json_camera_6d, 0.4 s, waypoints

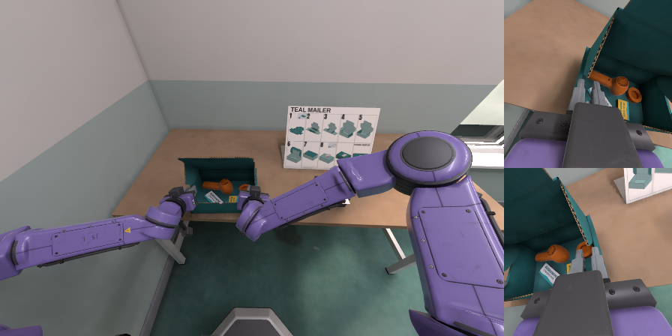R 2 81 619, -2 -24 97, 99 15 6, 16. L -227 84 618, 0 -25 97, 99 -16 -4, 16. Base. Head 1 45. Camera 613, 0 -71 -70
{"right": {"position": [0.002, 0.081, 0.619], "rotation": [0.159, -0.959, -0.235, 0.987, 0.149, 0.062], "gripper": 0.016}, "left": {"position": [-0.227, 0.084, 0.618], "rotation": [-0.162, -0.956, -0.244, 0.987, -0.158, -0.037], "gripper": 0.016}, "base": [0.000, 0.000, 0.000], "head": [0.012, 0.781]}

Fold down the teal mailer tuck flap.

{"right": {"position": [0.050, 0.077, 0.593], "rotation": [0.353, -0.923, 0.152, 0.897, 0.380, 0.224], "gripper": 0.016}, "left": {"position": [-0.277, 0.084, 0.597], "rotation": [0.136, -0.991, -0.010, 0.951, 0.134, -0.278], "gripper": 0.016}, "base": [0.000, 0.000, 0.000], "head": [0.012, 0.780]}
